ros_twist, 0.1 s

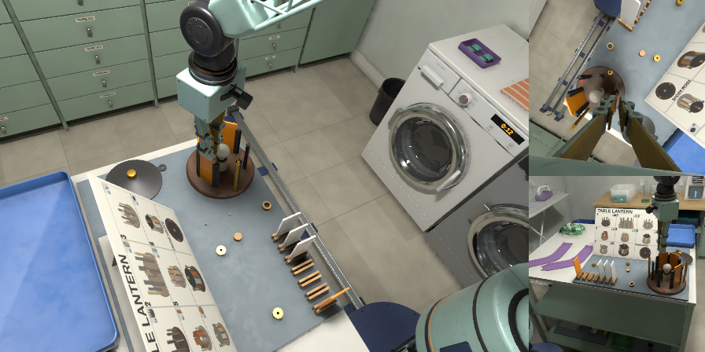R 481 -714 1007, 0 0 -100, 89 45 0, 11. Camera 713 -229 1686, -38 -43 -82, -87 48 15

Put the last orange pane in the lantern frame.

twist: {linear: {x: -0.058, y: 0.249, z: 0.067}, angular: {x: 0.01, y: 0.00, z: 0.59}}
gripper: {position: 0.018}
